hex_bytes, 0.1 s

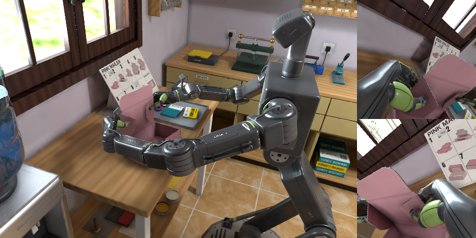R -102 654 1177, -57 34 -75, -80 0 61, 2, tips 15 39 123, 21 56 125, 5 56 124, -12 56 122, -27 55 109. L -201 647 1034, 45 34 83, 87 2 -49, 26, tips 16 -26 125, 21 -66 126, 4 -67 126, -12 -67 122, -28 -68 109. Base. Camera 1644, 3 52 86, 100 -5 0

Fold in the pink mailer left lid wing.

800800800800800800FFF8008008008008008008008008008008008008008008008117EC8417C77FB7F4CE28037B37F48008327F58008307FA800826801805829801800800800
